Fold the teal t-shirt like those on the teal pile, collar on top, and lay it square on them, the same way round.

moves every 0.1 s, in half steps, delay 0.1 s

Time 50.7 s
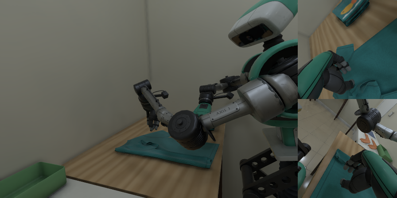C508 R559566441492599487453485413024t515527625i521566626m504566625r487566622l472569609e627522533 L505564464488599492454487412023t515472624i521434625m504434625r487434622l473432609e529541377

R490492551503500498500i500501500m500501500 L520492466502500496500
R488490555503500498500 L523492464
R486490559506500498500t500499500l500501500 L526490461502500496500
R483492562506500498500 L532492462502502496500
R478490565505500496500r500501500 L536494464502502496500
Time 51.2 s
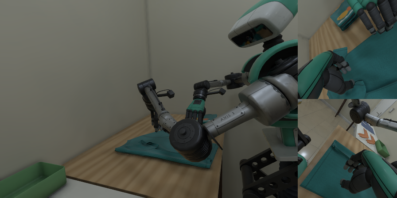C508 R556564456494599491453489413025t515526625i521567626m504567625r487567622l472569609e634518534 L512562454491599494453491412023t515472624i521434625m504434625r487434622l473432609e529546366

R475490568505500496500 L543496467502500496500
R472492567506500498500i500501500m500501500r500501500l501501500 L548496470502500496500
R469496570506500498500 L556496474501500494500
R463498571506500498500t500499500r500501500l500501500 L565498480501500494500t500499500m500501500r500501500l500501500
R456500569506500498500l500501500e480496500 L571502485502500496500
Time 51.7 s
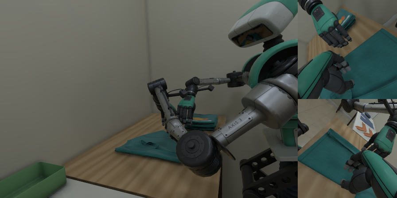C508 R548562476496600495452494412026t515526624i521568626m504568625r487568622l473570609e635517534 L527561446495600496453494412023t515472624i521434625m504434625r487434622l473432609e533551358

R452502567506500498500i500501500m500501500 L573504489502500496500
R451504565506500501500 L575508495502500496500
R450508561504500502500t500499500r500501500l500501500 L576514499503500493500i500501500
R452512557506502501500 L575514505
R453518551m500501500 L572518507502500496500
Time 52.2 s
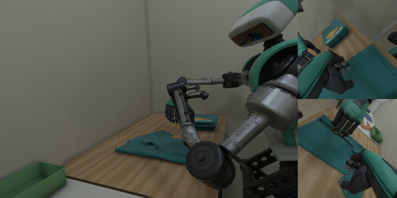C508 R535564493497600499452498412028t514525624i521569626m504569625r487570622l473571609e626518533 L547564445498600498453498412022t515471624i521435625m504435625r487434622l473432609e538557354

R456520545506500501500 L567522511502500496500
R460524537506500501500 L563526511502502496500
R465526530 L557526513503502498500
R470528524503502500500e473504493 L551528512
R474528519 L545528514503500498500
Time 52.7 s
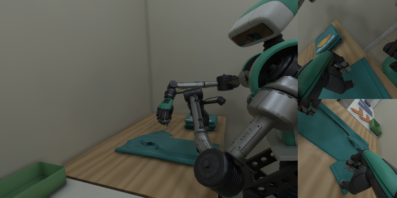C508 R524571503497600502452501412029t514525624i521569626m504570625r487570622l472572609e617521531 L563571449500600500452500412021t515471624i521435625m504435625r487434622l473432609e544562355

R475526516506500501500 L541526515t500499500i500501500r500501500l500501500
R478528511 L538524515m500501500
R480526510 L534524513503502500500
R484524509503502500500 L530522510
R486520505 L526518508502500499500
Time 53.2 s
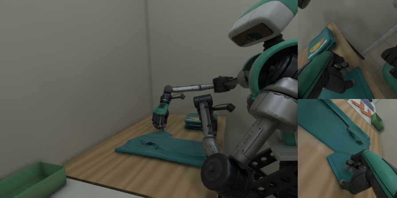C508 R518578507497600505451503413029t514525624i521569626m504570625r487570622l472572609e611523529 L573578453501600502451502413020t515471624i521436625m504436625r488435622l472433609e548566357

R492512503 L516510505
hold
hold
hold
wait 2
Le475484496
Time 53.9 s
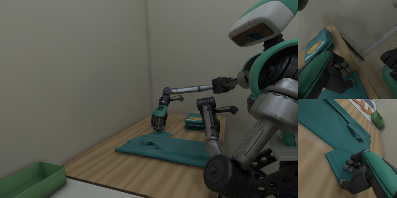C508 R517580507497600506451503413029t514525624i521569626m504570625r487570622l472572609e611524528 L575580453502600503452503413020t515471624i521436625m504436625r488435622l472433609e550566357

Le450462492
Le440450492
Le443444492
Le446442494
L500498500e452440498
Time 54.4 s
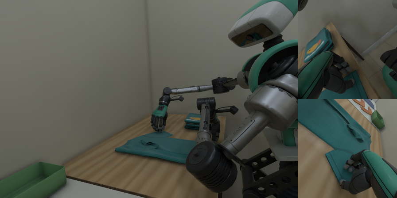C508 R517580507497600506451503413029t514525624i521569626m504570625r487570622l472572609e611524528 L575580453501600502451503413020t515470624i521436625m504436625r488435622l472433609e535553355

Le456440500
Le460438502
Le468446504
hold
hold
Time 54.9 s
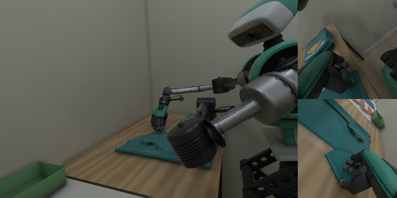C508 R517580507497600506451503413029t514525624i521569626m504570625r487570622l472572609e611524528 L575580453501600502452503413020t515470624i521436625m504436625r488435622l472433609e526540356

hold
hold
R499502498497500502500 L500504500
R496512495490500503500 L497512500
R495516496487500502500 L497516500503500500500
R496512498 L499512498
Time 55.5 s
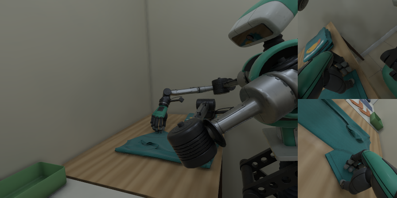C508 R517582506496600500451497413029t514525624i521569626m504570625r487570622l472572609e610526528 L575582453501600503452504413020t515470624i521436625m504436625r488435622l472433609e527541355

R499508498 L502508499500500500500
L500506500
hold
Rt501500500 L498506501
Lt501501500
hold
Rt501501500
R501506502
hold
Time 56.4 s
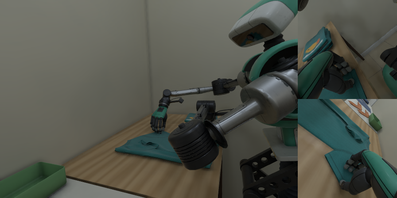C508 R517582506495600499451497413030t515524624i521569626m504570625r487570622l472572609e610526528 L575582453501600503452504413019t515470624i521436625m504436625r488435622l472433609e527541355

hold
hold
R500506500498498501500 L501504502494500502500
R500506500497498500500t501502500i500498500m500498500r500498500l500498500 L501504502491502504500t500500501i500501500m500501500r500501500l500501500
Rt501506499i500496499r500493500l500494500 L500506500492502503500t500497500i500502500r500506500l500506500
R500508497t501515497i499492498m500496499 L498504497t501490497i500506498m500503499
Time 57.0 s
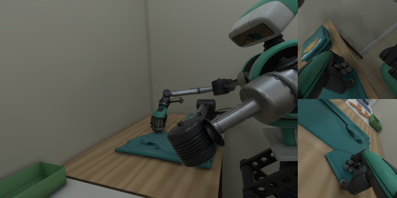C508 R517582506495600498452496413027t515525624i521567625m504568625r487568622l472569609e610527527 L575582453499600499451498413018t515470624i520437625m504437625r487437622l472435609e526540358

R498506494t502526492i499486496m501493498l500495500 L496504495t502481494i500511497m500506498r500506500l500506500
Rt504532486i499483494m501491496r500497500l500497500 L498504497t503477491i500513495m500507497
R498504497t503525488i500485495m501491497r500497500l500497500 L499504496t503478491i500512496m500506498
R499502498i500487495m500493498r500496500l500497500 L499502496t502481491i499512495m500505498r500502500l500502500
R499504496t503519491i499486495l500497500 L499504496i499513495m500504499
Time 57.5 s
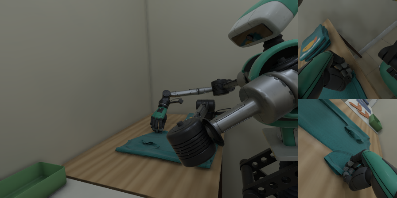C508 R516583505495600498452496412000t516546619i522558623m505559622r487561622l472563609e609527527 L574583452499600498451498413000t516450618i521445623m504444622r487443622l472441609e526540357

Rt503519490i498484494m500495499r500497500l500496500 L498504497i499513495m500504499r500503500l500503500
R498506497t503520490i499483494m500495499r500497500 L496504495t503489495i500512496
R498506497i499482494m500494499r500497500l500497500 L495504494t503487494i500513496m500504500r500503500l500502500
R498506497t504521489i499482493 L495506494l500502500
Rt503523488i498481493m500494498r500497500l500497500 L496506495t503483491i498514494m500505499r500503500l500503500
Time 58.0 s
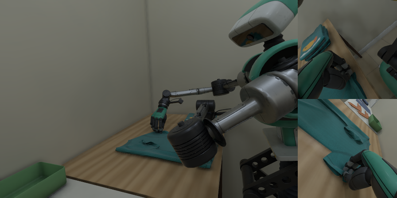C508 R516583504495600498452496412000t515546619i520558624m504556623r487556622l472558609e609527527 L574583451499600499451499413000t516449618i522448624m504448623r487447622l472444609e526540355

R499508498i500480492m500494498 L498506494t504481489i498516493m501506498r500503500
R498506497r500498500 L495506494t504480489l501502500
Rt505524486i501479491m501493497r500498500l500498500 Lt505480488
Rt504525486m501493497 Lt506478487i503517492m500506497l500501500
R500508500i499479491m501493497 Li503518492r500501500l500501500
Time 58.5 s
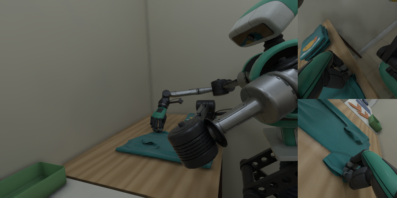C508 R515583504495600498452496412000t516546620i522557625m504555623r487553622l472555609e609527527 L574583450500600499451499413000t514449619i517447624m504448623r487449622l473447609e526540354

Ri498479491r500499500
Rm501492497l501499500 L499506498r500501500l500501500
Rr500499500 Lm501507497
Rt505525486i497479491 Lr500501500l500501500
Ri498479491r500499500l500499500 Li499517492
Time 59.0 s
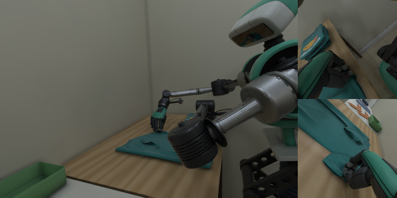C508 R515583504495600498452495412000t515547620i522556625m504555624r487552622l473554609e609527527 L573583451499600499451499413000t514448619i520449624m503449623r487450622l472449609e526540354

Lt506478487
Rm500491496r500499500l500499500 Li499517492
Rl500499500 Lr500501500l500501500
Rt504526485r500499500 L499504498
hold
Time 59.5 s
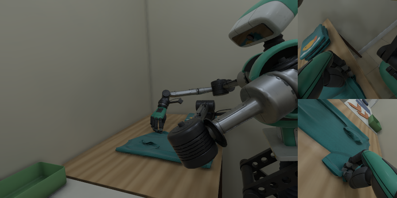C508 R515583504495600498452495412000t516547620i524556625m504555625r487550622l472552609e609527527 L573583450499600499451499413000t513444617i520452623m503449623r487452622l472450609e526540354

Ri495479491 Lt506482489
Rl500499500
Rm500491496
Rt504527484i495479490m500490495r500499500
hold
Ri495478490l500499500
hold
Rr500499500
Rt504528484
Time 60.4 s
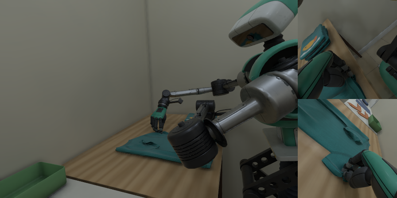C508 R515582504495600498452495412000t515548621i524555626m503553624r487549622l472551610e609527527 L573583450499600499451499413000t513444618i520452623m503449623r487452622l472450609e526540354

R500508500 L499504498
R499504498 L498500497
R498500501500500500500m502491496 L498500501500500500500
hold
R501502502i495477489l500499500
Rm501490495
hold
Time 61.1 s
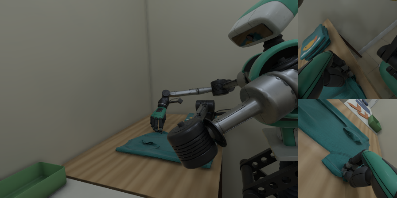C508 R515582504495600498452495412000t516548621i524555626m504554625r487548622l472550610e609527527 L573583450499600499451499413000t513443617i520452623m503449623r487452622l472450609e526540354

R500502500i495477489
L502500503
L504498509502498499500
L505494514505498496500t505488493i499511495m501506498r500499500l500499500
L506490515506500495500t503503501i500502499m501501500r500495500l500495500
L505488511508500494500t502519506i501491501m501494501r500489500l500490500
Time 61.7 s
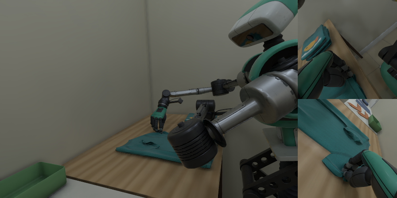C508 R515582504495600498452495412000t515548621i523555626m504554625r487548622l472550609e609527527 L574582453501600501451501413000t512444617i519451623m503448624r487451622l472450609e526541356

L502486506509500496500t503518507i501493502m501496501r500493500l500495500
L500486500506500498500t502523507i501488502m500491501r500492500l500492500
L498490497t501519507i500492503m500495502r500498500l500497500
L496496495t501525507i500487502m501490502r500493500l500493500
L498500494i500486503m501490502l500494500
